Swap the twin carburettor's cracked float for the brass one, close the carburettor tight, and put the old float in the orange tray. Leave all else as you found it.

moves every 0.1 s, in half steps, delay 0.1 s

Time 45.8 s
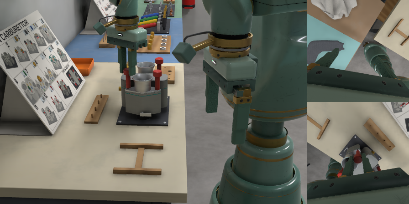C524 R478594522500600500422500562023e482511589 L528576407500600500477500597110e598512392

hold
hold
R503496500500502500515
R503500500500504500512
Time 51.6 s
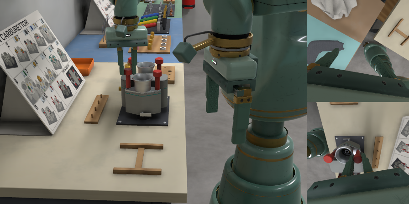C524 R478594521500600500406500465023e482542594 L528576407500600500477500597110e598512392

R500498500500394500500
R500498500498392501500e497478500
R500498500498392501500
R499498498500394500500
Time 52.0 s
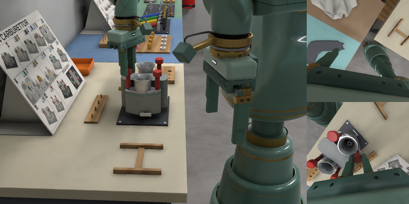C524 R479594521500600500461500408023e482536594 L528576407500600500477500597110e598512392

R499498498500394500500
R500498500498392501500
R500498500498392501500
R499498498498394501500
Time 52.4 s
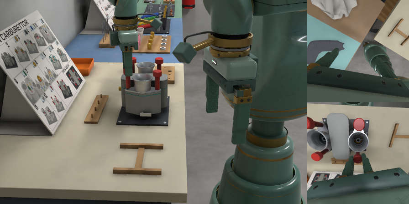C524 R479594521500600500540500408023e481530593 L528576407500600500477500597110e598512392

R500498497498394501500
R502498499498392501500
R500498500500392500500
R500498500500392500500
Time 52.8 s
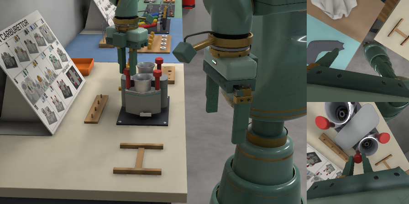C524 R479594521500600500594500466023e481524592 L528576407500600500477500597110e598512392

R500498500499394498500
R500498500499394498500
R502498499500392500500
R502498499500392500500
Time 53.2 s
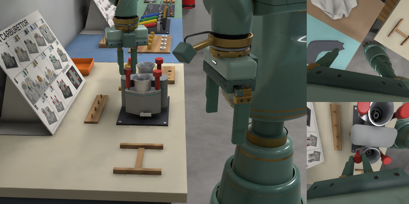C524 R479594521500600500589500545023e481519591 L528576407500600500477500597110e598512392

R500498500500392500500
R500498500499394498500
R502498499499394498500
R502498499500392500500
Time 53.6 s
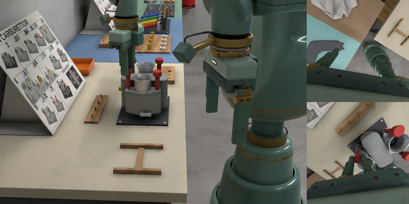C524 R479593522501600500519500598023e482515590 L528576407500600500477500597110e598512392

R500498500500392500500
R500500500500392500500
R500498500500396500500
R500498500500416500500
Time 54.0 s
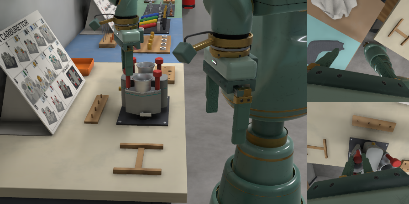C524 R479593522500600501450500587023e482512588 L528576407500600500477500597110e598512392

R501498502500440500500
R500496500500468500500
R500492500500490500500
hold
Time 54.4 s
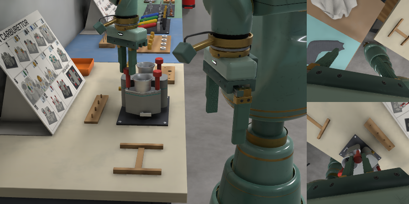C524 R478593521500600501421500562023e482510588 L528576407500600500477500597110e598512392

hold
hold
R501490502
R501480502
